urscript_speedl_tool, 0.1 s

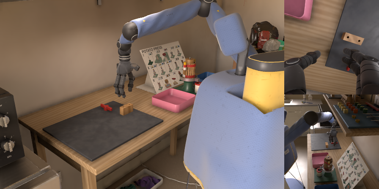R -91 543 1408, 1 100 0, -47 0 -88, 67, tips 0 -45 176, 15 44 178, -15 44 178. Base. Camera 645, 0 37 93, 100 0 0

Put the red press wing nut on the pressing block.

speedl(in_tool([-0.098, 0.181, 0.040, 0.03, -0.02, 0.41]), a=5)
rq_move(142)
set_thumb([0.000, 0.000, 0.000])
set_index([0.000, 0.000, 0.000])
set_middle([0.000, 0.000, 0.000])
set_base([0.000, 0.000, 0.00])
